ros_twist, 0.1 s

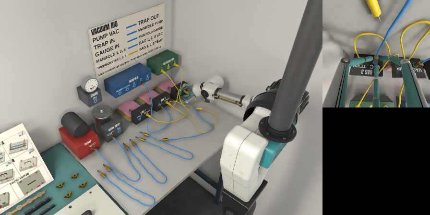R 677 -551 40, 74 -1 -68, 32 89 33, 23, tips 0 -18 200, 16 9 200, -15 8 199. Base. Camera -149 555 1101, 51 -57 -64, -74 -67 0

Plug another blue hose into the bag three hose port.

twist: {linear: {x: 0.004, y: 0.002, z: -0.005}, angular: {x: 0.00, y: -0.06, z: 0.00}}
gripper: {position: 0.026}
thumb: {thumb_x: 0.000, thumb_y: -0.010, thumb_z: -0.002}
index: {index_x: 0.000, index_y: 0.000, index_z: 0.000}
middle: {middle_x: 0.000, middle_y: 0.000, middle_z: 0.000}
cmd_vel: {linear: {x: 0.000, y: 0.000}, angular: {z: 0.00}}
